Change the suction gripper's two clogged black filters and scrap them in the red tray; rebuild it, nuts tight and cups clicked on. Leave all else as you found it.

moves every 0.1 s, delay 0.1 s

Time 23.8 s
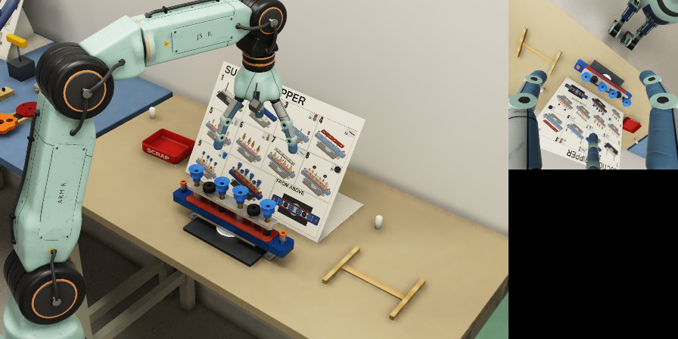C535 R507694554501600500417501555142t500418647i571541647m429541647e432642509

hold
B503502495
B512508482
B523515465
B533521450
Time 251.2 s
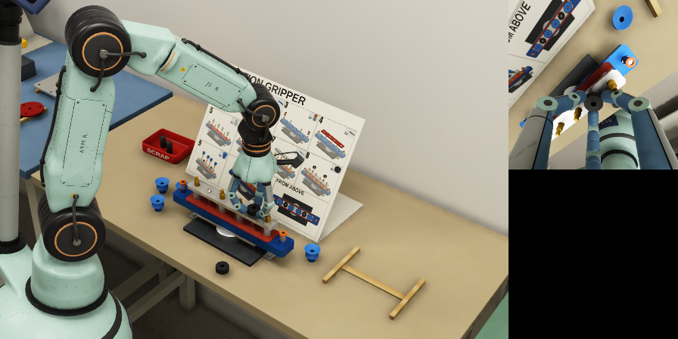C535 R506748565500600500462500408025t500480647i518512647m482510646e436640542

R500500500500502500500
R500500500500514500500t500520489i475485483
R500500500500527500500m525485483
R500500500500534500500i474487483
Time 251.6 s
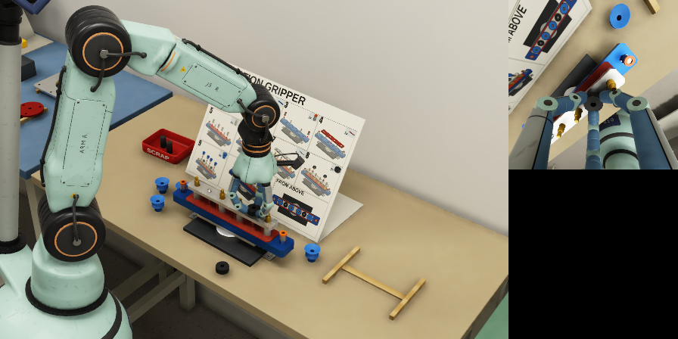C535 R506749564500600500454500411022t500482646i517509646m484510646e436640542

R501500500500533500500t500522487i469487479m526481480
R501499500500521500500t500525484i465487475m527477477
Rt500528483i461486472m528474474
Rt500527483m527473474
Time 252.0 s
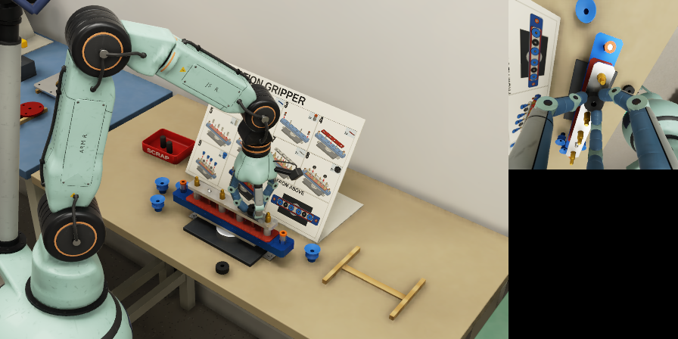C535 R506749565500600500421500438022t500482645i519506646m487514645e436640542

Ri461486472m527472474
R501499500500499500500t500521488i469488480m524480481
R501499500500493500500t500508496i488496495m508492495
R501499500500488500500t500499500i501500500m499500500
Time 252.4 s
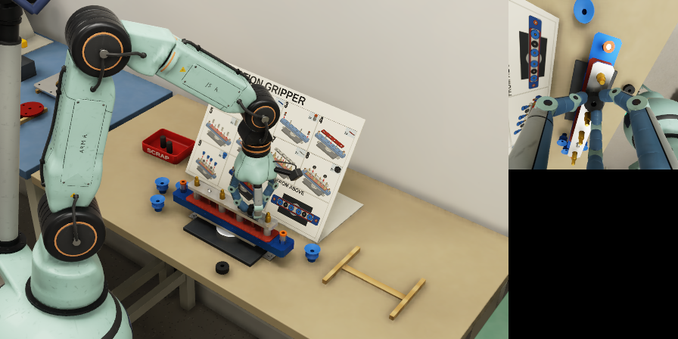C535 R506749565500600500421500438022t500482645i518508646m487514645e436640542

R500498500500491500500t500498500i502501500m499501500
R500497500i501500500
hold
hold
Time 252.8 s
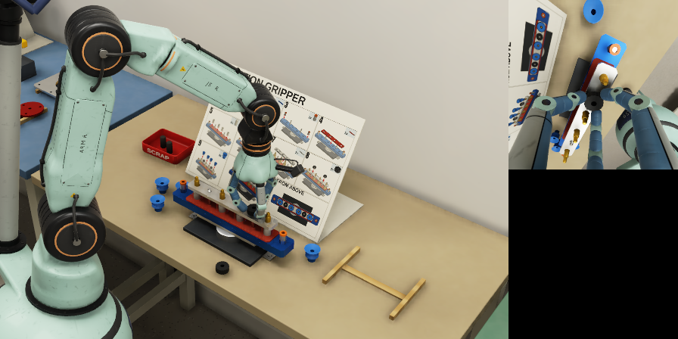C535 R506748565500600500429500429027t500480645i521509646m484515646e436640542

hold
R500489499500497500500t500495501i503503500m495500500
R499477499500491500500t500494501i503505500m493500500
R497473497500477500500m492499501
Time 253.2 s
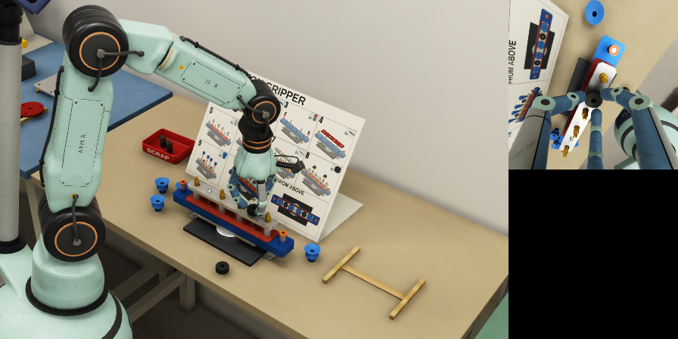C535 R506744564500600500432500427030t500477646i522510646m483515646e435640541

R495475495501463500500i501503500
R494483493501453500500t500499500i500501500
R494490493500447500500
R494497493500446500500m500499500
